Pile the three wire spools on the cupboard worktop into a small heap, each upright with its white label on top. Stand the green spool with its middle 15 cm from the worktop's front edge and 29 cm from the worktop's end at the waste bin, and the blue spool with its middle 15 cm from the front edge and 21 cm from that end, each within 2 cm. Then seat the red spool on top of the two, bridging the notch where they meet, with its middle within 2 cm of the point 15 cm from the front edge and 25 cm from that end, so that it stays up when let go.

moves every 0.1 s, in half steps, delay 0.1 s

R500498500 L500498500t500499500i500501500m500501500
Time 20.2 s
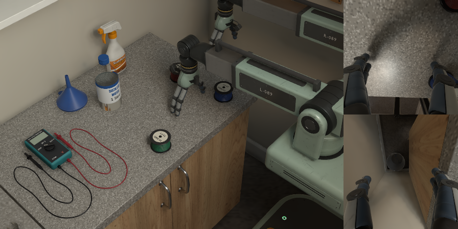C545 R542818668500600500432500427126t500425646i512574647m488574647e560755651 L505818585501600499569500573126t500575645i512426647m488426647e523755569

L500478500t500489500i500511500m500511500
L500448500t500492503i500506502m500506502
L494418487500494500500t500497500i500504500m500504500
L484402469500484500500t500499499i500503499m500503499
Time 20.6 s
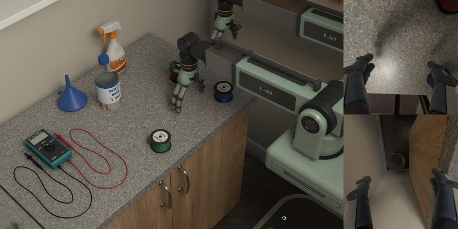C545 R542818668500600500432500427126t500425646i512574647m488574647e560755651 L505812585501600499568500573118t500568647i512433648m488433648e523750568

L469416441500472500500t500500498i500502499m500502499
L454448414500462500500t500498499i500503499m500503499
L444476396500456500500t500495501i500504501m500504501
L442492388500454500500t500484503i500513502m500513502
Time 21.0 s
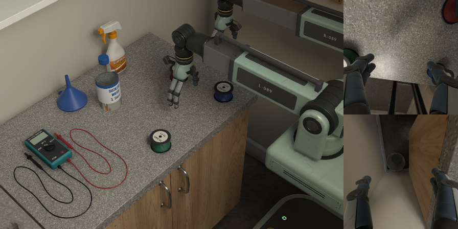C545 R542818668500600500432500427126t500425646i512574647m488574647e560755651 L499802573501600500554500584112t500566646i512437647m488437647e519741558

L442496388500454500500t500495501i500504501m500504501
L442498388498454501500t500490501i500508501m500508501
L439502387497454499500t500508498i500493499m500493499
L438506383497452499500i500493498m500493498
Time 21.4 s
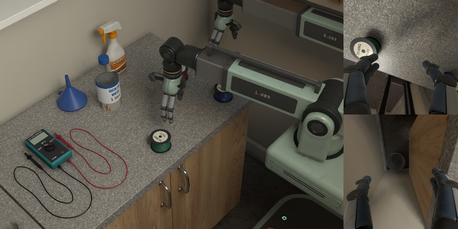C545 R542817668500600500432500427126t500425646i512574647m488574647e560755651 L490801555501600500530499595095t500556648i512444648m488444648e512741543

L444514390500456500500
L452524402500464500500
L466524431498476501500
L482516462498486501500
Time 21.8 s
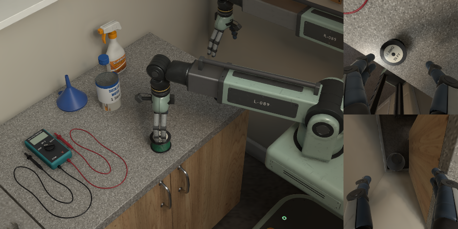C545 R541817668500600500432500427126t500425646i512574647m488574647e560755651 L482805538502600501509499600110t500564646i512437646m488437646e505744530

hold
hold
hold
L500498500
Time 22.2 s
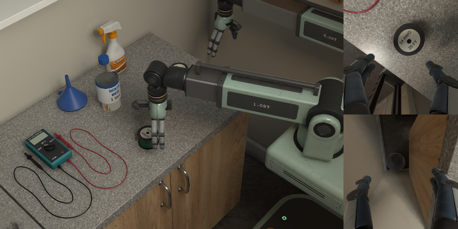C545 R541817668500600500432500427126t500425646i512574647m488574647e560755651 L481806536502600500506500600111t500565646i512437646m488437646e504745529

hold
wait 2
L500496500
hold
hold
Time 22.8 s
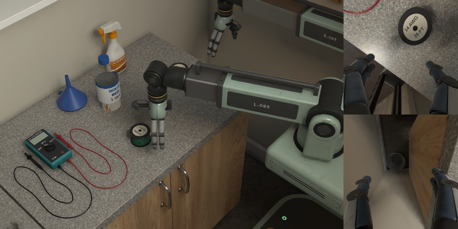C545 R541817668500600500432500427126t500425646i512574647m488574647e560755651 L481805536502600500506500600111t500565646i512437646m488437646e504744529

hold
L482498510
L462498518
L438498528
L424498532
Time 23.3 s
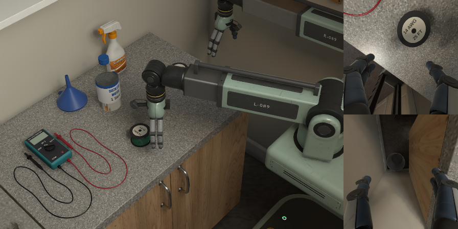C545 R542817668500600500432500427126t500425646i512574647m488574647e560755651 L477805538502600500506500600111t500565646i512437646m488437646e499744531

L424498532
L436498529
L458498520
hold
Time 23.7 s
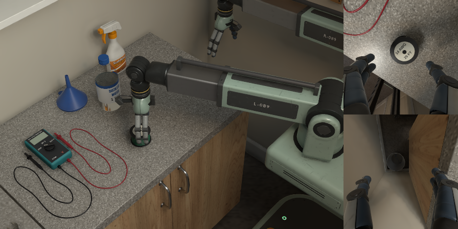C545 R541818668500600500432500427126t500425646i512574647m488574647e560755651 L465805542502600500506500600111t500565646i512437646m488437646e488744535

hold
hold
hold
R502464499t500510500i500490500m500490500 L501526502t500487499i500513500m500513500
R501430496500498500500t500503501i500498501m500498501 L499552503
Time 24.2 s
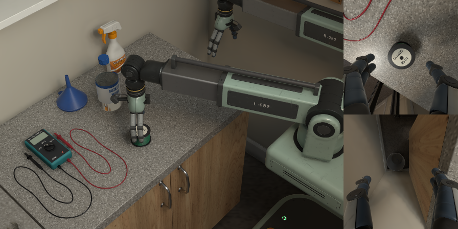C545 R542817668500600500432500427126t500427646i512572647m488572647e560755651 L464806543502600500506500600106t500562646i512439646m488439646e487745536

R499404475500488500500t500502500i500497500m500497500 L499570503t500489500i500513500m500513500
R496404449501474502500t500502499i500497499m500497499 L498566501t500495500i500513500m500513500
R493430418501462502500t500503499i500497499m500497499 L500544500t500496500i500513500m500513500
R492460395503456501500t500503499i500497499m500497499 Lt500496500i500512500m500512500
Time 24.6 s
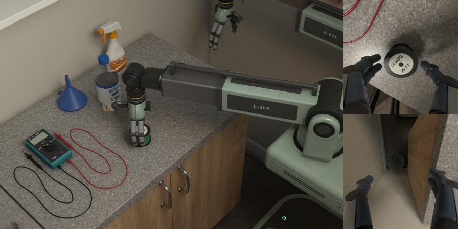C545 R541803663499600501438500422118t500431646i512566647m488566647e560742645 L463816544502600500506500600080t500551645i512454646m488454646e487754536

R491486383503452501500t500502500i500501500m500501500 Lt500493500i500512500m500512500
R493496383501452502500t500505502i500496501m500496501 L500500500t500491500i500512500m500512500
R493500385501450504500t500502500i500498500m500498500 Lt500490500i500505500m500505500
R492500387499450504500t500503501i500496501m500496501 Lt500490500i500505500m500505500
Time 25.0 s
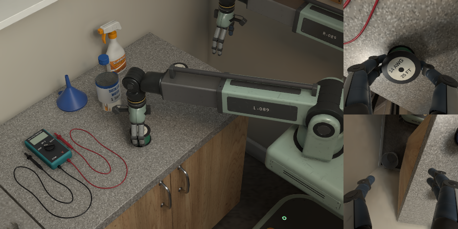C545 R540801645498600502461501408112t500435646i512565647m488565647e562741628 L463818544502600500506500600059t500544645i512468646m488468646e487754536

R492500387499450504500t500507501i500494501m500494501 Lt500499500i500502500m500502500
R492500387499452503500t500501500i500499500m500499500 L502496499t500496500i500506499m500507499
R492500387501452502500t500505500i500496500m500496500 L502488499t500491499i500510498m500510498
R491500385501452502500t500496499i500503499m500503499 L503474501t500489499i500510498m500511498
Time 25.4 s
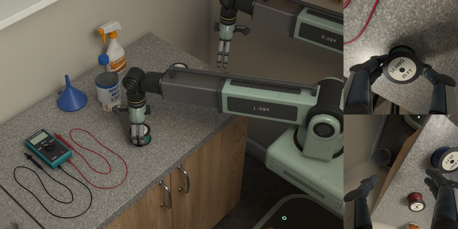C545 R539801626495600501488501401104t500439647i512560648m488560648e563741612 L463818543502600500506500600056t500541646i512468647m488468647e487754536

R492502381499450503500t500496499 L501454502t500487498i500511498m500512498
R492506381499452503500i500504499m500504499 L501442502i500511498
R492516387499456503500 L501452502
R492522402499462503500 Lt500489499i500512498
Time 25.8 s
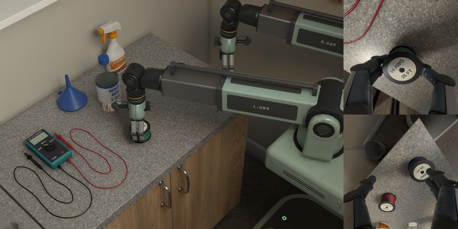C545 R538802607494600500515501401110t500436646i512563647m488563647e565742596 L463811544502600500506500600053t500540645i512469647m488469647e487748536

R495520432499474503500
hold
hold
R499500498498500501500 L502496499
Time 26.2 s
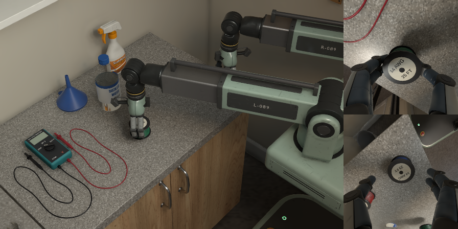C545 R538805596493600499529501404111t500436646i512563647m488563647e565744590 L463809544502600500506500600053t500540645i512469647m488469647e487747536

hold
hold
hold
R503498501
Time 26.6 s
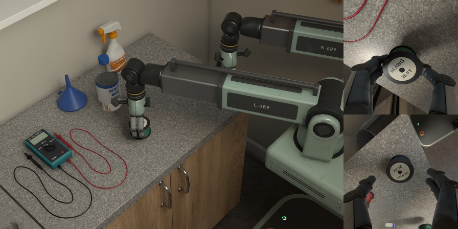C545 R538805596493600498529500404111t500436646i512563647m488563647e565744590 L463809544502600500506500600053t500540645i512469647m488469647e487747536

hold
R503496501
hold
hold
R501498502
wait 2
R502526499t500513500i500488500m500488500 L525498526
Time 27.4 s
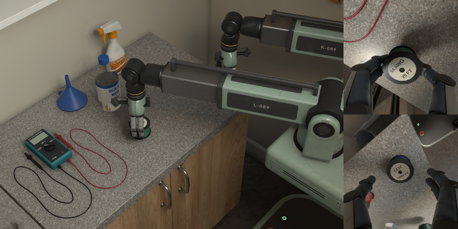C545 R538804597493600498529500404111t500436646i512563647m488563647e565744590 L463809544502600500506500600053t500540645i512469647m488469647e487747536

R502554499 L550498551
R502572499i500488500m500488500 L580500580
R503566501t500505500i500488500m500488500 L594500592
R503544501t500503500i500488500m500488500 L603502600
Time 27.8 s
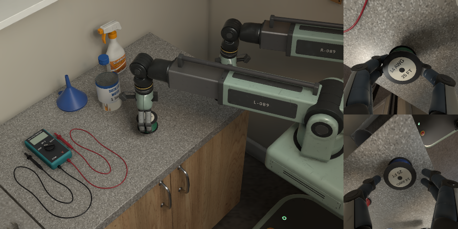C545 R538814596493600498529500404084t500448646i512550647m488550647e565752590 L473809554501600500506500600053t500540645i512470647m488469647e496747544

R502522499t500504500i500488500m500488500 L603504602
Rt500506499i500488500m500488500 L595518594
Rt500508500i500488500m500488500 L579534578
Rt500509500i500489500m500489500 L552546551
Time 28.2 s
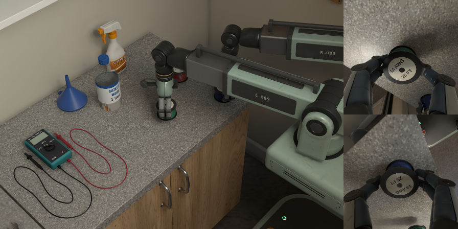C545 R538817596493600498529500404064t500454645i512535647m488535647e565754590 L488812570501600500506500600053t500540645i512470647m488469647e509750557

Rt500509500i500495500m500495500 L527546527
Rt500500499i500499500m500499500 L509532510
Rt500504499i500497499m500496499
R501488502t500508499i500492498m500492498
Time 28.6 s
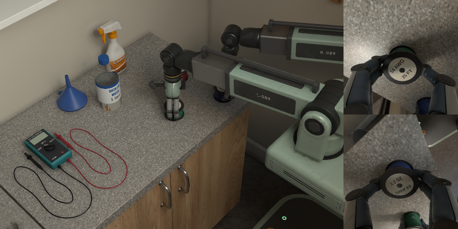C545 R538817596493600498529500404057t500457645i512532647m488532647e565754590 L492818573501600500506500600053t500540645i512470647m488469647e512754560

R501476502t500512499i500490498m500490498
R499456503
R500444500t500512499i500489498m500488498
R500452500
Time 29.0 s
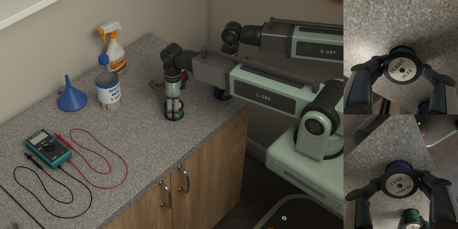C545 R538812597493600498529500404054t500460645i512531646m488531647e565750590 L492818573501600499506500600053t500540645i512470647m488469647e512754560

hold
R500488500
L500504500
hold
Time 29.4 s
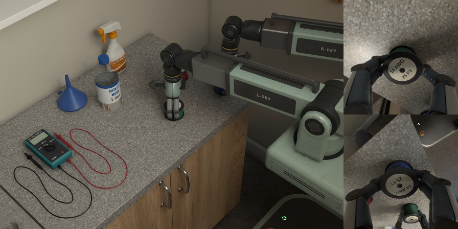C545 R538808596493600498529500404054t500460645i512530647m488531647e565747590 L492818573501600499506501600053t500540645i512470647m488469647e512754560

hold
L500506500t500494500i500506499m500506499
Lt500501500i500501500m500501500
L500508500t500502500i500498500m500498500
Lt500503500i500496500m500496500
L502498499t500509500i500485500m500485500
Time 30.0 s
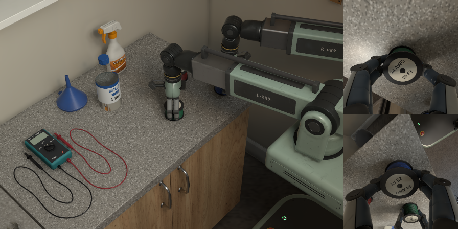C545 R538808596493600498529500404054t500460645i512530647m488531647e565747590 L492819573502600500506500600057t500542645i512468647m488468647e512755560

R496496499 L502486499t500521499i500474499m500475499
R475498495 L502458499t500515500i500479500m500480500
R447498491 L499430496t500506500i500488499
R416500487 L495404485
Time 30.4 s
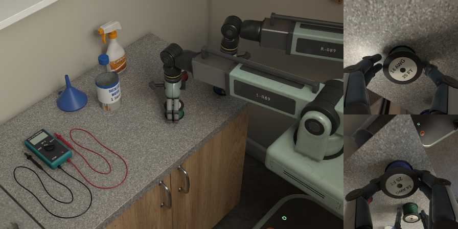C545 R536808596493600498529500404054t500460645i512530647m488531647e562747590 L492816573501600500506500600096t500559645i512446647m488446647e512751559

R396502482 L488388468
R385504480 L481390441
R387510479 L474398418
R404524480 L469408403
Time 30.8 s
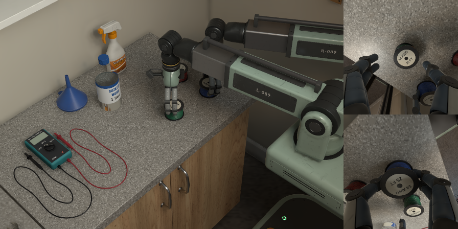C545 R519809593493600498529500404054t500460645i512530647m488531647e545748588 L490799567501600500506500600095t500557645i512444646m488444647e511737553

R427540481 L466414399
R455544485 L469424407
R477538488 L475436422
R492524494 L486456448
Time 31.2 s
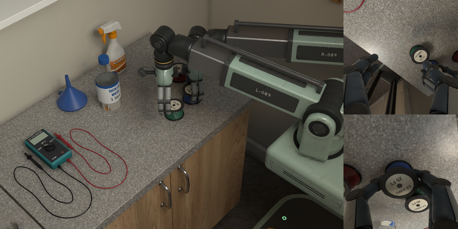C545 R508815590494600498529500404054t500460645i512530647m488531647e535754586 L485785551502600501506499600095t500557645i512444646m488444647e507727540

L494476473
hold
hold
hold
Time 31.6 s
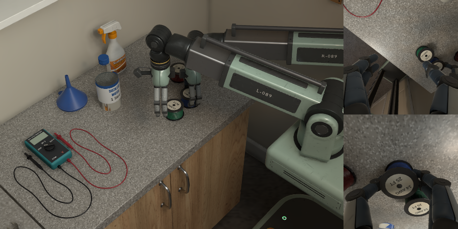C545 R507817589493600498529500404054t500460645i512530646m488531647e535755586 L484781546502600500506500600095t500557645i512444646m488444647e506725537

hold
R502504499t500506500i500495499m500494499
R503506501t500501500i500499500m500499500
Rt500498500i500502500m500502500
Rt500497500i500504500m500504500
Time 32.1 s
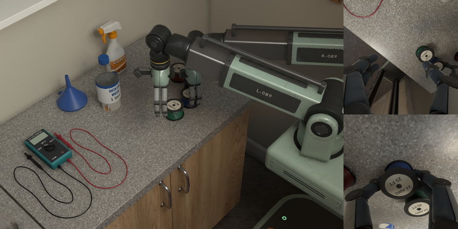C545 R507818589493600498529500404057t500458645i512531646m488532647e535755586 L484781546502600500506500600095t500557645i512444646m488444647e506725537

R500498500t500490500i500515500m500515500
R500486500t500475499i500527499m500528499
R500458500t500478500i500528500m500529499
R502430506t500487500m500519499
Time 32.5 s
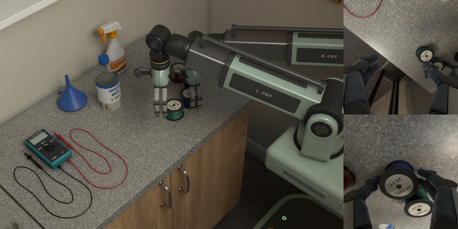C545 R507816589493600498529500404100t500438645i512554647m488555647e535754586 L483781546502600500506500600095t500557645i512444646m488444647e506725537

R496412526
R488412556t500501500m500502500
R478434591
R471462616
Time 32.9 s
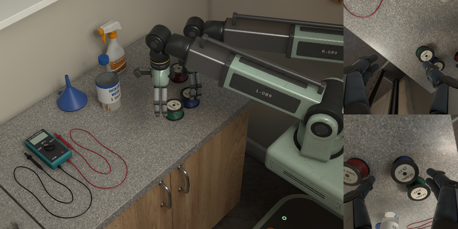C545 R505803596493600498529500404110t500436645i512563647m488563646e533743591 L484781546502600500506500600095t500557645i512444646m488444647e506725537

R468486632
R467500634
R471512620
R475520600
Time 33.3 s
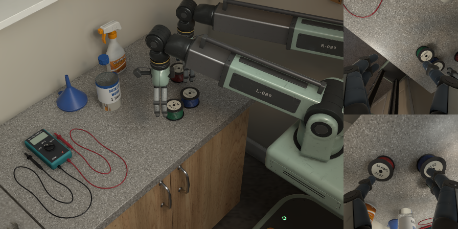C545 R499802617493600498529500404110t500436645i512563647m488563646e526742610 L483781546502600500506500600095t500557645i512444646m488444647e506725537

R485518566
hold
hold
hold
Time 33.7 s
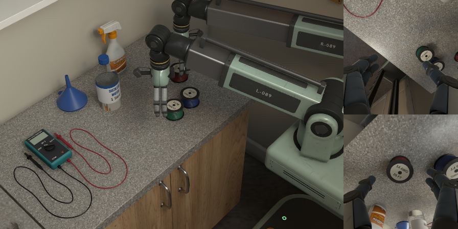C545 R497804625493600498529500404110t500436645i512563647m488563646e524744617 L483781546502600500506500600095t500557645i512444646m488444647e506725537

hold
hold
R500528500t500513500i500488500m500487500
R500554500
R498572501t500511500i500488500m500488500
